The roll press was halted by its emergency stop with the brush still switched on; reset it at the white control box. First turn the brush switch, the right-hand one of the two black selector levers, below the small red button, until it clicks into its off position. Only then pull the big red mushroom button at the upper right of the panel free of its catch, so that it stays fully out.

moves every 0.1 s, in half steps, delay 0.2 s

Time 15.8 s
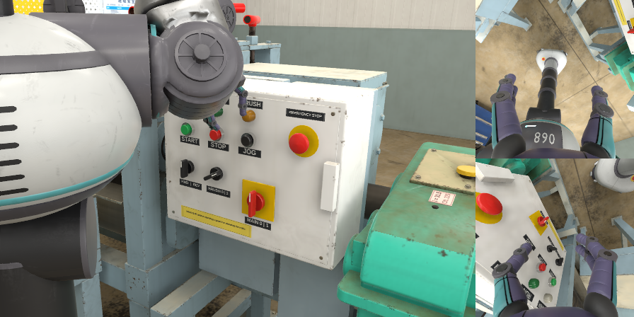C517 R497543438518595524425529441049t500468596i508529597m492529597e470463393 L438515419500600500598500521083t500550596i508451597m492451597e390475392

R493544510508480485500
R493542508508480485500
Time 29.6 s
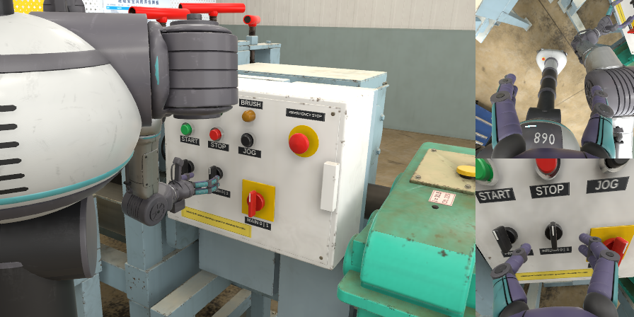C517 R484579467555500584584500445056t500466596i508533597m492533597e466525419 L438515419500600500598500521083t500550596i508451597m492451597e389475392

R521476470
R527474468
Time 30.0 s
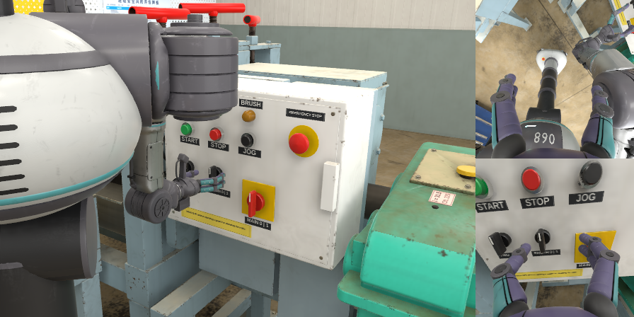C517 R489575460555500584584500445056t500466596i508533597m492533597e468519420 L438515419500600500598500521083t500550596i508451597m492451597e390475392

R539470466
R539470466
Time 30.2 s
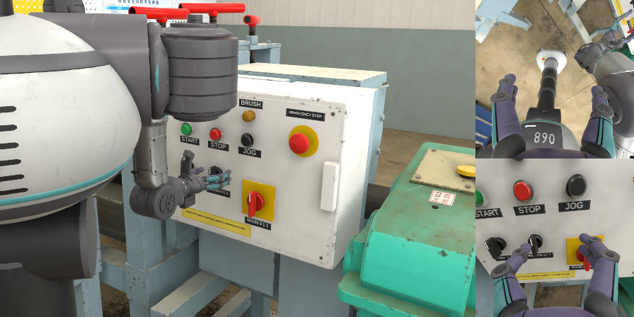C517 R492572457555500584584500445056t500466596i508533597m492533597e468515421 L438515419500600500598500521083t500550596i508451597m492451597e390475392

R540468468
R543468469
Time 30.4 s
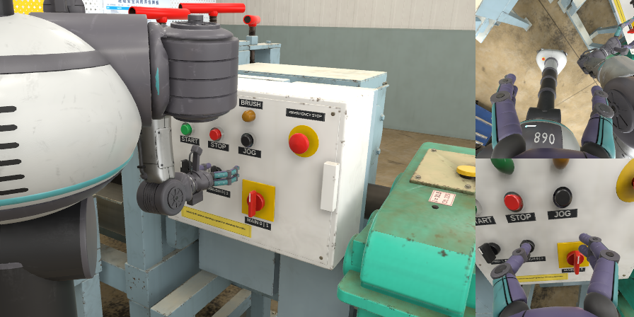C517 R496569453555500584584500445056t500466596i508533597m492533597e469513421 L438515419500600500598500521083t500550596i508451597m492451597e390475392

R546470470
R547472473
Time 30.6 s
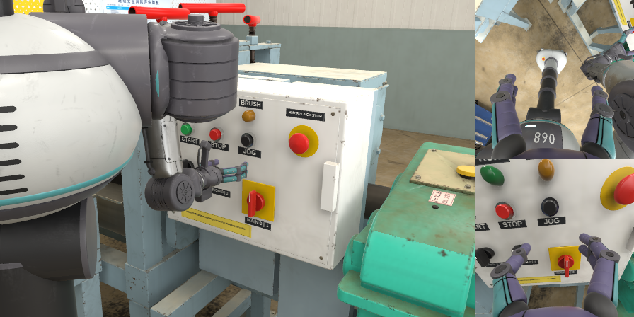C517 R501565450555500584584500445056t500466596i508533597m492533597e471510422 L438515419500600500598500521083t500550596i508451597m492451597e390475392

R545474474
R544474475
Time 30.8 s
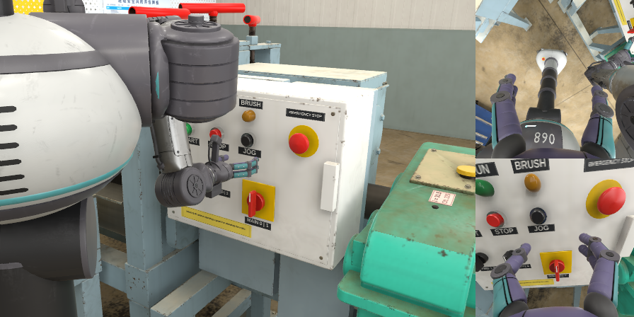C517 R506562447555500584584500445056t500466596i508533597m492533597e472508422 L438515419500600500598500521083t500550596i508451597m492451597e390475392

R543476478e510494502
R542480481e498498501
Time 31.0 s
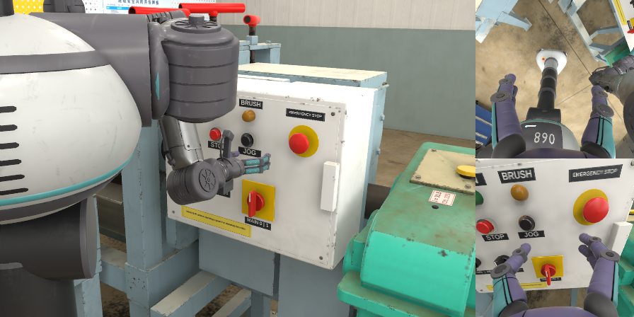C517 R511559444555500584584500445056t500466596i508533597m492533597e474507423 L438515419500600500598500521083t500550596i508451597m492451597e390475392

R539484484e497508499
R535488490e501504502
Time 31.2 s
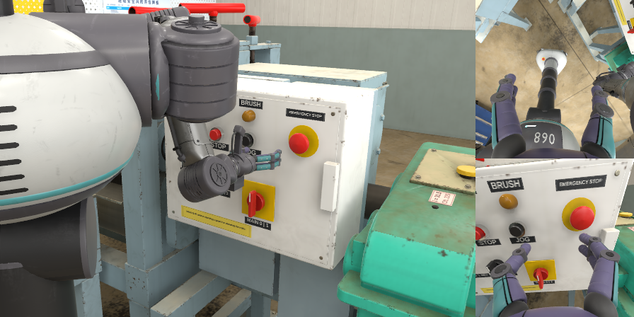C517 R515557442555500584584500445056t500466596i508533597m492533597e474507423 L438515419500600500598500521083t500550596i508451597m492451597e390475392

R532488494
R529490495
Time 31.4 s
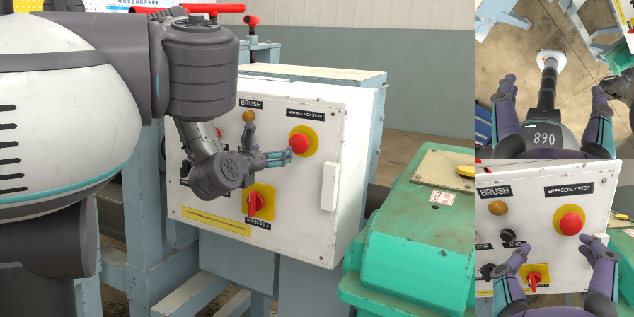C517 R519555440555500584584500445056t500466596i508533597m492533597e474508423 L438515419500600500598500521083t500550596i508451597m492451597e389475392

R523494498e507508501
Re497508499
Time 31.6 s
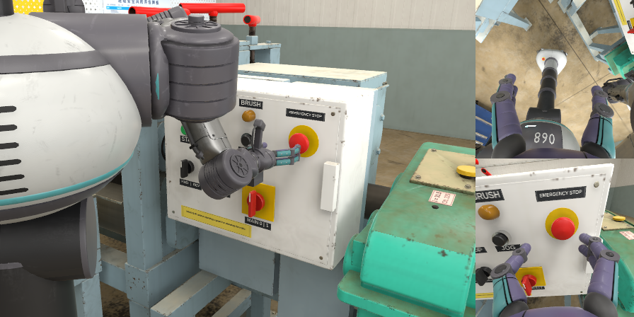C517 R523554440555500584584500445056t500466596i508533597m492533597e476508423 L438515419500600500598500521083t500550596i508451597m492451597e390475392

hold
hold
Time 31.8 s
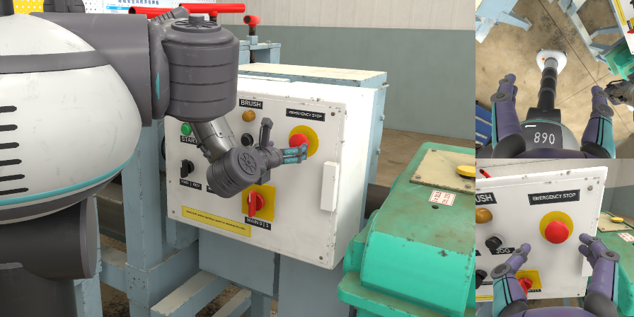C517 R525554440555500584584500445056t500466596i508533597m492533597e476509423 L438515419500600500598500521083t500550596i508451597m492451597e390475392

R502500499
R504500503
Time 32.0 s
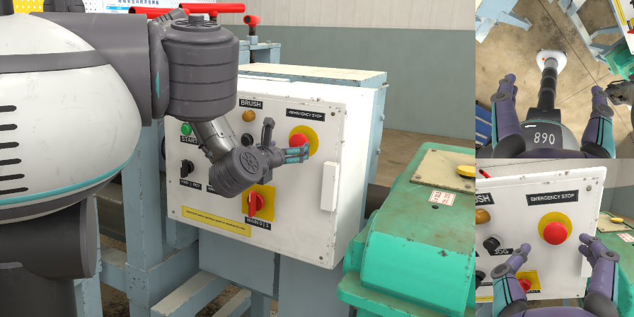C517 R525554440555500584584500445056t500466596i508533597m492533597e475509423 L438515419500600500598500521083t500550596i508451597m492451597e390475392

R504500505
R505498506
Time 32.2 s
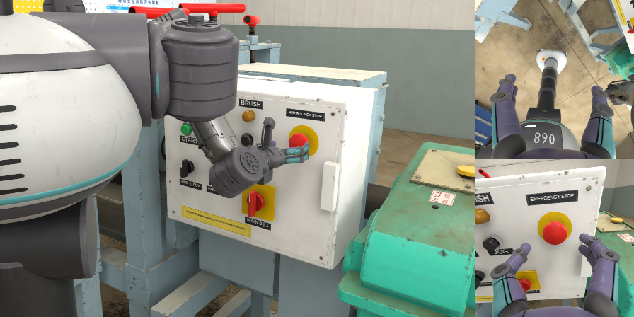C517 R525554440555500583583500445056t500466596i508533597m492533597e476509423 L438515419500600500598500521083t500550596i508451597m492451597e390475392

R506500508
R506500508
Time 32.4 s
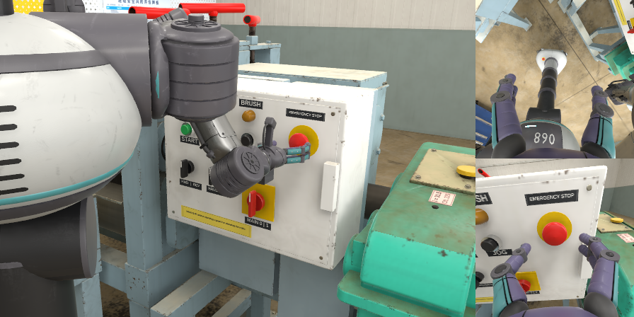C517 R526554441555500583583500445056t500466596i508533597m492533597e476508423 L438515419500600500598500521083t500550596i508451597m492451597e390475392

R506500508
R506500508
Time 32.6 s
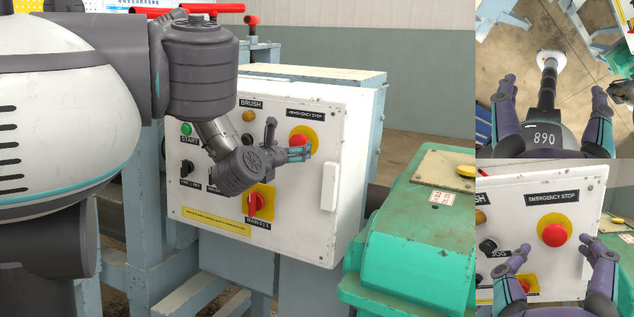C517 R526554442555500584584500445056t500466596i508533597m492533597e476508423 L438515419500600500598500521083t500550596i508451597m492451597e390475392

R506500508
R506500508
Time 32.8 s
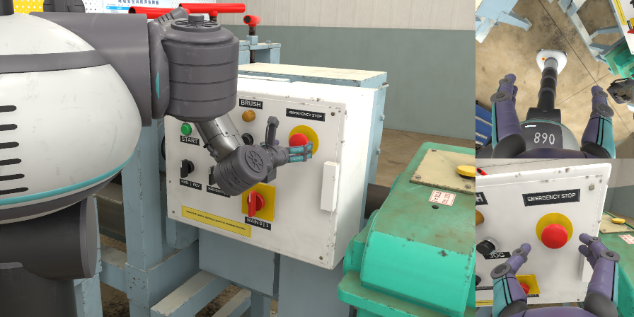C517 R527554443555500584584500445056t500466596i508533597m492533597e477508423 L438515419500600500598500521083t500550596i508451597m492451597e390475392

R508500507
R509500509
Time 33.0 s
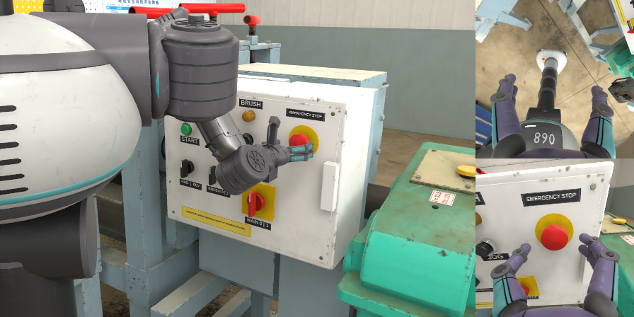C517 R528554444555500583583500445056t500466596i508533597m492533597e477508424 L438515419500600500598500521083t500550596i508451597m492451597e390475392

R507500510
R507500510
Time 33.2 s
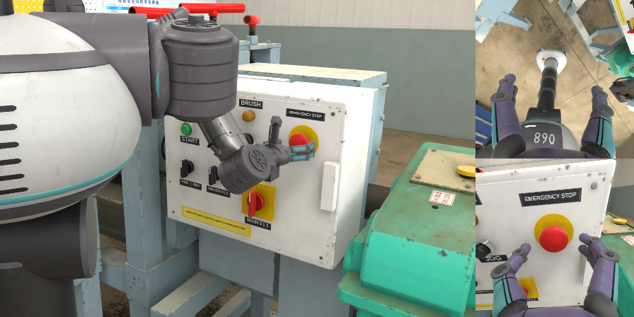C517 R529554445555500584584500445056t500466596i508533597m492533597e477508424 L438515419500600500598500521083t500550596i508451597m492451597e390475392

R507498510
R506498508
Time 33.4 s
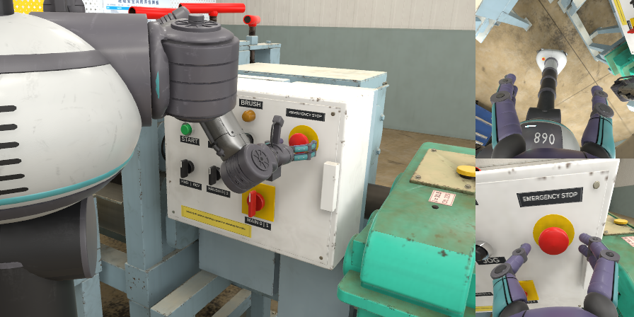C517 R529554446555500583583500445056t500466596i508533597m492533597e478508424 L438515419500600500598500521083t500550596i508451597m492451597e390475392

R506500508
R507500510
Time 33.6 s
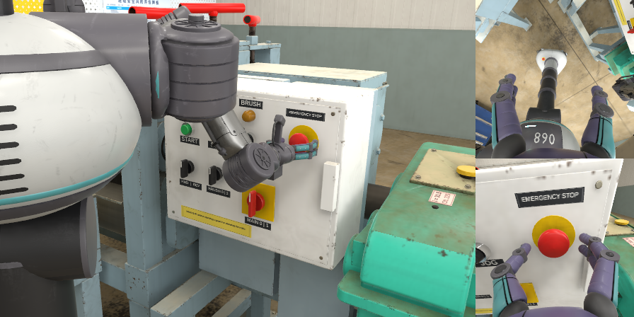C517 R530554447555500584584500445056t500466596i508533597m492533597e478508424 L438515419500600500598500521083t500550596i508451597m492451597e390475392

R507500510
R505500506
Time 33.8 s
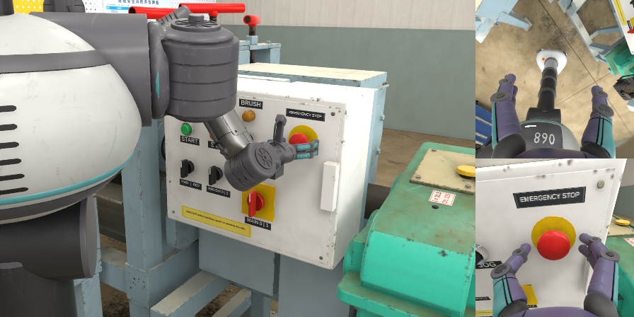C517 R531554448555500584584500445056t500466596i508533597m492533597e478508424 L438515419500600500598500521083t500550596i508451597m492451597e390475392

R503500505
hold
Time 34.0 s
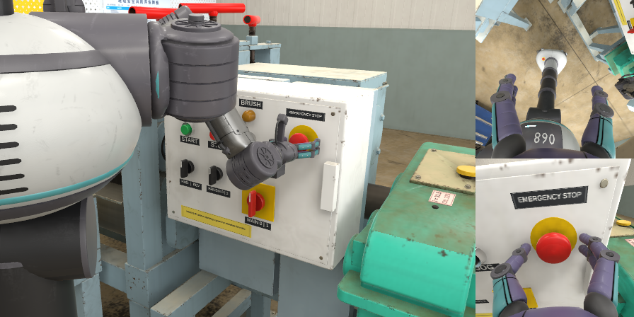C517 R531554449555500583583500445056t500466596i508533597m492533597e479508424 L438515419500600500598500521083t500550596i508451597m492451597e390475392

R500500500
hold
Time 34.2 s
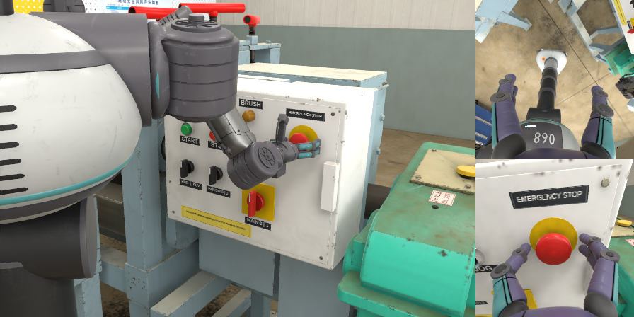C517 R532554449555500583583500445056t500466596i508533597m492533597e479508424 L438515419500600500598500521083t500550596i508451597m492451597e390475392

hold
Rt500504500i500497500m500497500
Rt500508500i500494500m500493500
Rt500511500i500491500m500490500
Rt500510500i500489500m500488500
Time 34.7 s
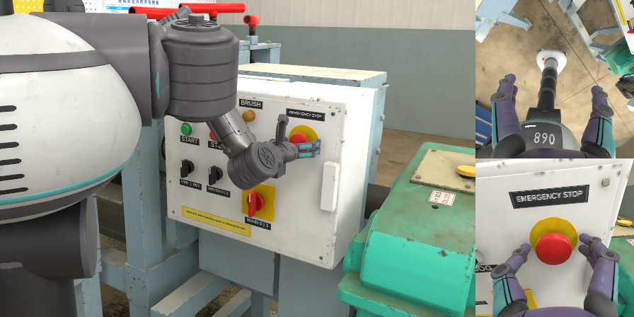C517 R532554449555500583583500445053t500467596i508532597m492532597e479508424 L438515419500600500598500521083t500550596i508451597m492451597e390475392

Ri500488500m500488500
Rt500501500i500496500m500497500
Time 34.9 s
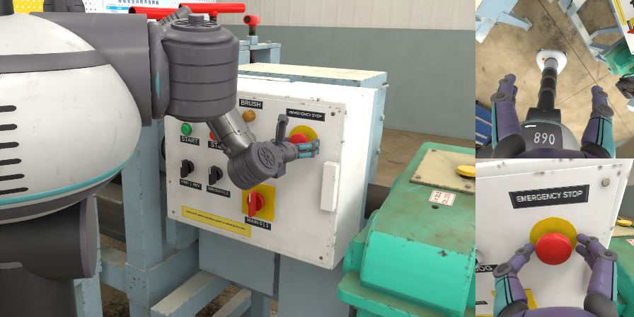C517 R532554449555500583583500445041t500474596i508527597m492526597e479508424 L438515419500600500598500521083t500550596i508451597m492451597e390475392

Rt500511497i500494498m500494498
Rt500523491i500487495m500486495
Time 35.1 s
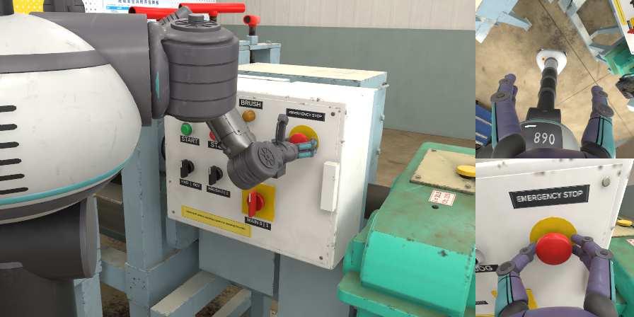C517 R531554449555500584584500445033t500476596i508521597m492520597e479508424 L438515419500600500598500521083t500550596i508451597m492451597e389475392

Rt500531484i500479491m500478491
Rt500529486i500481493m500479492
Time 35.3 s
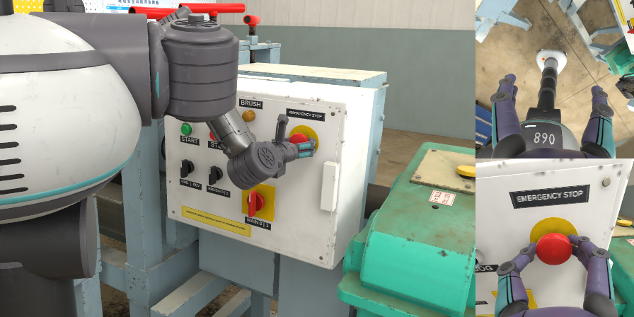C517 R531554449555500584584500445031t500477596i508519596m492520596e479508424 L438515419500600500598500521083t500550596i508451597m492451597e389475392

Rt500530484i500478491m500476490
Rt500529485i500479492m500477491
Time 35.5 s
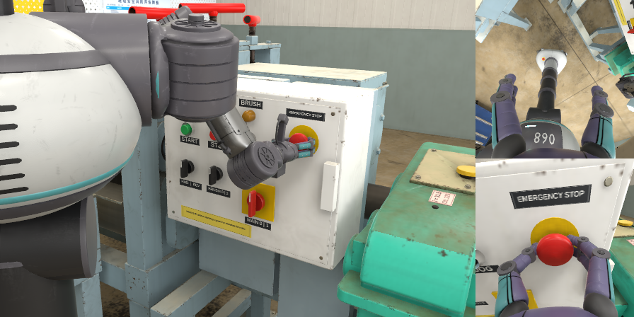C517 R531554450555500584584500445026t500480595i508517595m492518595e479508424 L438515420500600500598500521083t500550596i508451597m492451597e389475392

Ri500480492
hold
hold
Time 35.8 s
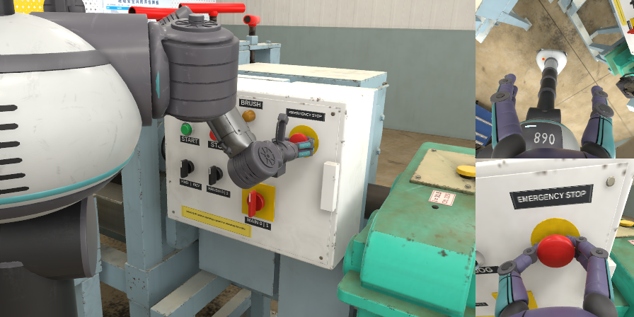C517 R532554450554500584584500446023t500481594i508515595m492516595e479508424 L438515420500600500598500521083t500550596i508451597m492451597e390475392

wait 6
R498498490
R497498488
R496498486
R498498486t500529484i500483493m500480491
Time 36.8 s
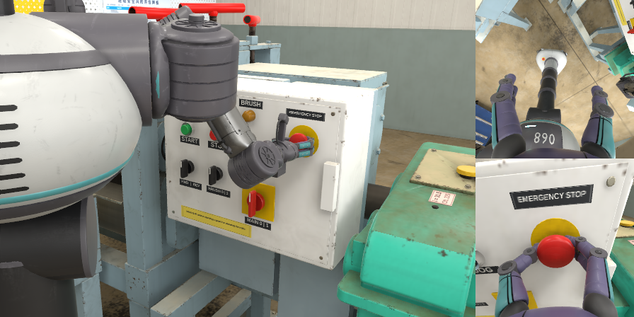C517 R531554450555500584584500445023t500481594i508515595m492516595e479508424 L438515420500600500598500521083t500550596i508451597m492451597e390475392

R498500486t500524488i500489496m500483493
R497500484t500521491i500491498m500485495
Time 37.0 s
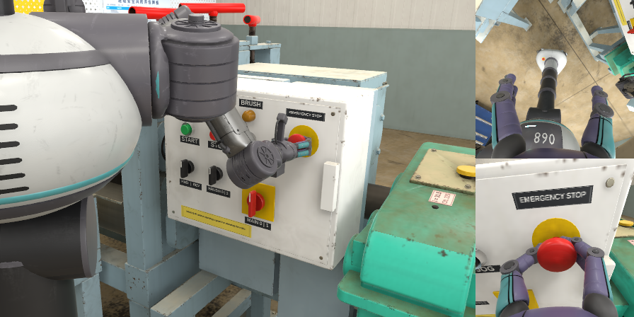C517 R531554450555500584584500445015t500485594i508510594m492512594e478508424 L438515420500600500598500521083t500550596i508451597m492451597e389475392

R497500484t500519492i500492498m500486495
R496500482t500518493i500493498m500488496
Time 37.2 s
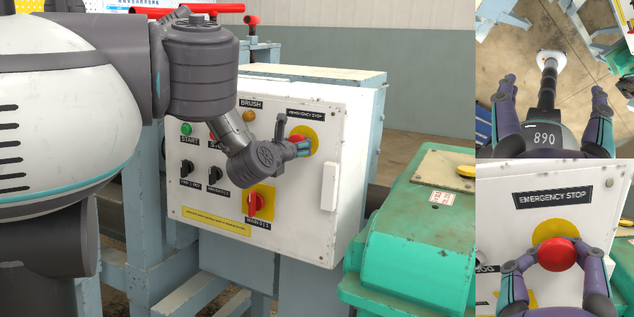C517 R531554450555500584584500445015t500485594i508510594m492513595e478508424 L438515420500600500598500521083t500550596i508451597m492451597e390475392

R496502482t500516494i500494498m500490497
R496502482t500514495m500492498
